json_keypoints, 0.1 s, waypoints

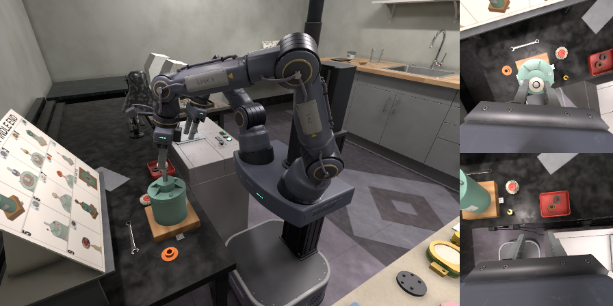R 335 -241 953, 38 0 -93, 0 -100 0, 48. L 500 -2 997, 19 -8 -98, -36 -93 0, 30. Base. Camera 609 622 1366, -41 -77 -49, -88 48 0
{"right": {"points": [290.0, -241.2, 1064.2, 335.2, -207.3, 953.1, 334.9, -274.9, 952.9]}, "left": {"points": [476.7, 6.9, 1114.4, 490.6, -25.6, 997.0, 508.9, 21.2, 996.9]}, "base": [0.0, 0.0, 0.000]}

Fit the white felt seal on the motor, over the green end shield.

{"right": {"points": [289.1, -241.2, 1064.3, 335.2, -207.7, 953.5, 334.8, -275.2, 953.4]}, "left": {"points": [476.4, 6.8, 1094.1, 495.6, -11.1, 976.6, 503.1, 7.4, 976.7]}, "base": [-0.4, -0.6, 0.000]}
